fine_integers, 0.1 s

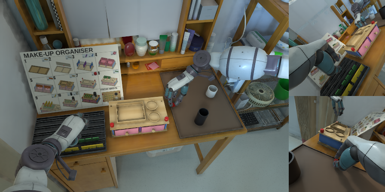R 700 48 779, -25 18 -95, 17 98 14, 1, tips 22 42 153, 24 72 155, 9 54 90. L 647 506 892, 40 -13 -91, -66 65 -38, 20, tips 21 -38 153, 29 -78 155, 5 -78 154. Base. Camera 223 442 1605, 55 -26 -79, -39 -92 4
69994,4785,77900,-2186,-28562,-2297,57,2159,4185,15301,2449,7206,15535,887,5357,9021,64718,50637,89175,-11322,25527,-4047,2008,2108,-3756,15315,2935,-7788,15475,540,-7819,15420,0,0,0

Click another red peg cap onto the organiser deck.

69981,4760,77837,-2185,-28558,-2295,0,2249,5051,15056,2600,6268,15240,886,5360,8635,64712,50636,89144,-11323,25530,-4046,2031,2114,-3697,15314,2933,-7880,15479,541,-7824,15417,-1,7,-2
